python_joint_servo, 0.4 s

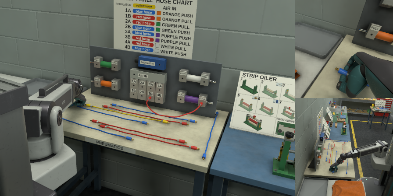R joints -30 82 59 6 -41 30, 604 370 -5, -9 41 -91, 99 9 -5, 0, tips 18 34 104, 19 61 103, 6 36 86, -9 31 78, -18 32 70. Torso joints 574. Base. Camera -561 -793 719, 80 46 -38, 51 -86 4
arm.servo_j([-0.517, 1.426, 0.059, 0.104, -0.723, 0.527])
arm.gripper.move(0.000)
arm.move_thumb(0.018, 0.034, 0.104)
arm.move_index(0.019, 0.061, 0.103)
arm.move_middle(0.006, 0.036, 0.086)
arm.move_ring(-0.009, 0.031, 0.078)
arm.move_little(-0.018, 0.032, 0.070)
torso.move(0.574)
base.move(0.000, 0.000, 0.000)

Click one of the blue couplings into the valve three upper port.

arm.servo_j([-0.518, 1.421, 0.059, 0.104, -0.720, 0.528])
arm.move_thumb(0.021, 0.061, 0.085)
arm.move_index(0.025, 0.036, 0.084)
arm.move_middle(0.006, 0.033, 0.081)
arm.move_ring(-0.008, 0.030, 0.073)
arm.move_little(-0.016, 0.031, 0.065)
